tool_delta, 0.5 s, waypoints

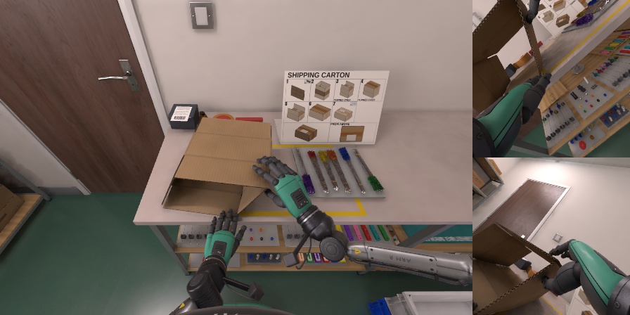R 75 445 326, -49 50 71, -29 -86 41, 59, tips 16 26 124, 22 93 128, 4 105 127, -14 106 123, -28 102 104. L -24 632 213, 4 97 24, -15 24 -96, 29, tips 55 -104 74, 26 -143 98, 4 -154 101, -18 -144 97, -39 -121 88. Base. Head 0 45. Camera 1417, 0 73 69, 100 0 0

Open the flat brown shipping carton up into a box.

R514515509500503498497t501503499i500502499m500500500r500500500l500502499 L500504505496500500485t500500500i502498498m500513514r500502503l499498497 B500500500
